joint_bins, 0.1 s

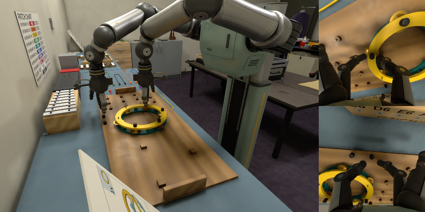R joints 106 -1 -132 52 -66 37 -130, 676 -84 880, 0 -3 -100, 8 -100 3, 25, tips 0 -23 144, 23 103 129, 0 20 146, -23 101 131. L joints 110 1 -111 94 -66 19 63, 477 -62 883, -2 -3 -100, 50 86 -3, 25, tips 0 22 145, 23 -102 129, 0 -20 147, -23 -102 130. Torso joints 660. Base. Camera 769 685 1239, -39 -81 -43, -90 44 0

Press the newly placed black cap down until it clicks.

128 128 128 128 128 129 128 51 128 128 128 128 128 128 128 128 128 128 128 128 132 127 124 129 133 131 130 50 128 128 128 128 128 128 128 128 128 128 128 128 127 128 128 128
